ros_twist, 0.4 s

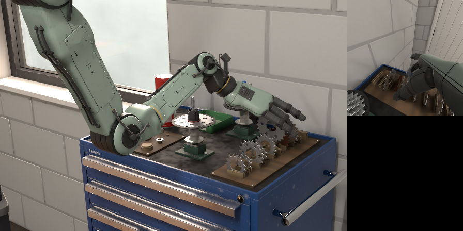R 723 142 93, 48 24 -84, 48 -88 2, 111, tips 26 20 153, 34 169 120, 5 132 150, -20 159 130. Base. Camera -190 -1109 656, 42 85 -33, 89 -46 -5

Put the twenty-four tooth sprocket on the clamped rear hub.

twist: {linear: {x: 0.001, y: -0.002, z: 0.037}, angular: {x: 0.00, y: 0.00, z: 0.00}}
gripper: {position: 0.096}
thumb: {thumb_x: 0.000, thumb_y: 0.000, thumb_z: 0.000}
index: {index_x: 0.000, index_y: 0.000, index_z: 0.000}
middle: {middle_x: 0.000, middle_y: 0.000, middle_z: 0.000}
ring: {ring_x: 0.000, ring_y: 0.000, ring_z: 0.000}
cmd_vel: {linear: {x: 0.000, y: 0.000}, angular: {z: 0.000}}
